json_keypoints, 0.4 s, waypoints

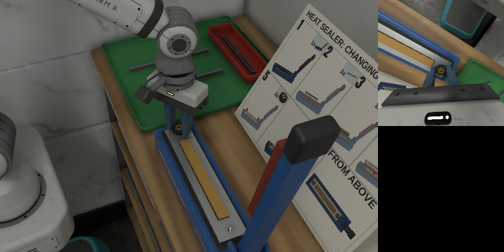R 424 -112 89, 0 0 -100, -48 87 0, 26. Base. Camera 157 -687 717, 32 63 -70, 89 -46 -1
{"arm": {"points": [424.3, -111.8, 208.6, 435.3, -132.0, 88.5, 412.8, -91.3, 88.6]}, "base": [0.0, 0.0, 0.000]}

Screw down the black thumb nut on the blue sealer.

{"arm": {"points": [424.6, -112.1, 208.2, 414.6, -130.1, 88.2, 434.6, -93.4, 88.3]}, "base": [0.1, 0.0, 0.000]}
